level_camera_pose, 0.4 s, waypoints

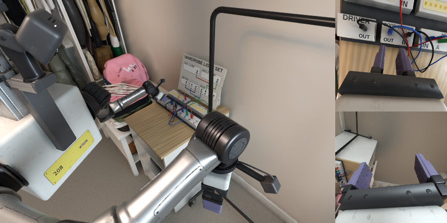R 68 441 245, 0 100 0, -40 0 -92, 94. L -124 803 1147, 46 82 35, 60 0 -80, 26. Base. Camera 937, -7 63 78, 99 12 0
R517610311500600500460500408094 L469701537546582535560500420026 B500500500

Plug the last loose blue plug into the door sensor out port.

L466693521548582531553500415060
